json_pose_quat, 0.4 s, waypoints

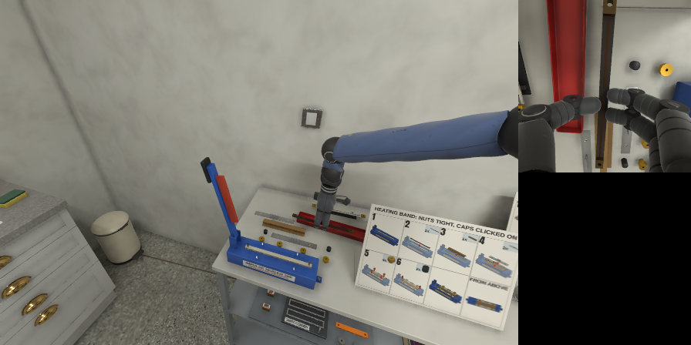R 847 -144 81, -1 0 -100, -97 24 1, 7, tips 0 -17 159, 15 12 160, -15 12 160. Camera 147 9 767, 83 14 -54, 16 -99 0
{"arm": {"position": [0.847, -0.144, 0.081], "rotation": [0.003, 0.618, -0.786, -0.002], "gripper": 0.007, "thumb": [0.000, -0.017, 0.159], "index": [0.015, 0.012, 0.160], "middle": [-0.015, 0.012, 0.160]}}

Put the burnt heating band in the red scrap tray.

{"arm": {"position": [0.905, -0.200, 0.049], "rotation": [0.000, 0.610, -0.792, 0.000], "gripper": 0.000, "thumb": [0.000, -0.011, 0.156], "index": [0.015, 0.008, 0.158], "middle": [-0.015, 0.008, 0.158]}}
